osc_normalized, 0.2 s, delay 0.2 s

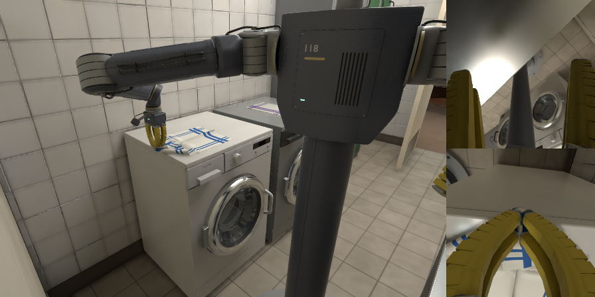R 40 -692 879, 0 0 -100, -25 -97 0, 1. L 465 249 1171, 0 0 -100, 56 -83 0, 110. Camera 789 111 1319, -78 -48 -40, -52 85 -1

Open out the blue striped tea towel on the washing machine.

[0.000, 0.000, 0.000, 0.000, 0.000, 0.000, 0.99, 0.000, 0.000, 0.000, 0.000, 0.000, 0.000, -1.00]
